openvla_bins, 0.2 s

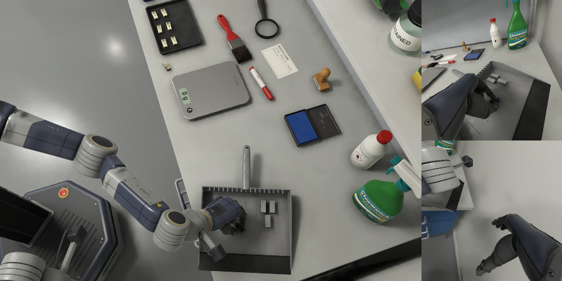R -199 342 735, 2 41 91, 89 40 -20, 96, tips 15 -12 123, 21 106 124, 4 106 125, -13 107 122, -28 104 102. L 74 228 925, 37 54 75, -64 73 -22, 1, tips 15 -36 125, 16 -59 126, 6 -45 64, -10 -43 57, -22 -41 52. Camera 979, -2 -41 -91

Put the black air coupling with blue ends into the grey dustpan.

128 128 128 128 128 128 255 128 128 128 128 128 128 128 128 128 128 128 128 128 128 128 128 135 138 128 128 128 0 128 128 128 128 128 128 128 128 128 128 128 128 128 128 128
